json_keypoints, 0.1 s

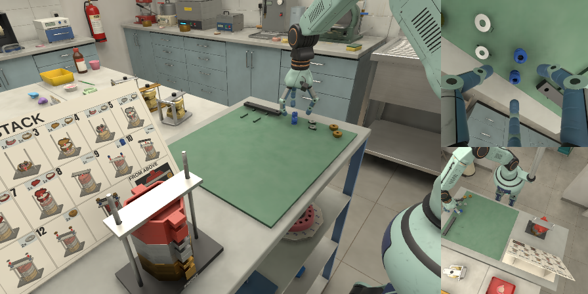R 479 -258 47, 0 0 -100, 98 18 0, 78, tips 0 -46 147, 41 24 147, -41 23 147. Base. Camera 49 588 476, 59 -61 -53, -74 -67 -5
{"arm": {"points": [478.7, -257.7, 167.1, 430.9, -266.4, 47.0, 527.0, -248.8, 47.3], "thumb": [0.0, -46.0, 146.6], "index": [41.3, 23.7, 146.9], "middle": [-40.7, 23.2, 147.1]}, "base": [0.0, 0.0, 0.000]}

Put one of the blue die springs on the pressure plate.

{"arm": {"points": [479.1, -257.1, 157.6, 441.3, -264.0, 37.5, 517.7, -250.0, 37.8], "thumb": [0.0, -35.2, 146.7], "index": [30.8, 17.8, 147.0], "middle": [-30.3, 17.2, 147.1]}, "base": [-0.2, 0.0, 0.000]}
